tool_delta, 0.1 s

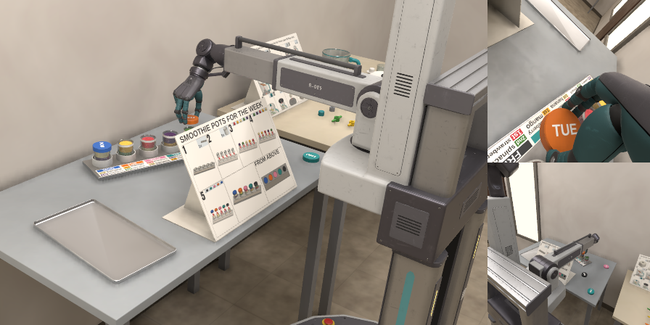R -132 774 1922, 1 100 0, -59 0 -81, 51, tips 15 13 122, 24 79 123, 6 79 123, -8 28 65, -16 31 57. Base. Camera 914, 3 44 90, 100 -6 0

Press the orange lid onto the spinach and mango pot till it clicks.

R480533499500499500485t501521496i499491499m500487497r500500498l501500501 B500500500
